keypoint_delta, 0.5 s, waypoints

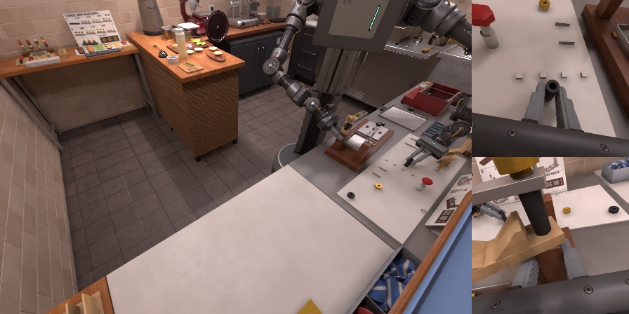R 520 603 744, 60 37 -71, -77 0 -64, 32. L 845 676 652, -71 64 -27, -36 0 93, 17. Base. Camera 1580, 0 71 70, 100 0 0

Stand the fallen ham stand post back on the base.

R500499500492500495507501507 L499502501507501483495501514 B500500500
